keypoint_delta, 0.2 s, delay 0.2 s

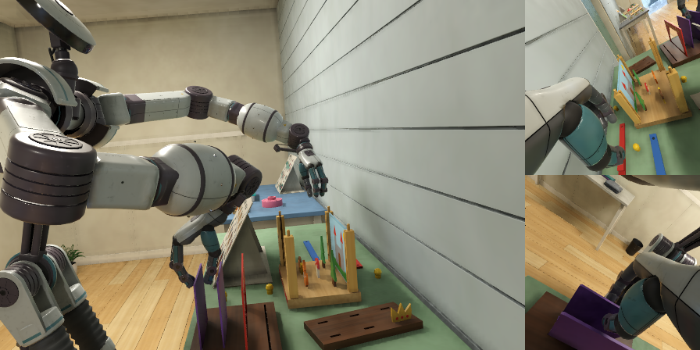R -177 329 936, 1 100 0, -100 1 -5, 21, tips 22 38 153, 30 79 154, 6 79 155. L 169 249 1530, 4 99 -13, -35 14 93, 44, tips 21 -25 153, 29 -90 154, 6 -90 154. Base. Camera 1252, -1 11 99, 100 9 0

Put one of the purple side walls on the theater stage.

R500500500486500499514500501t500507500i500493500m500490500 L500500500502500496499501504t500500500i500501500 B500500500
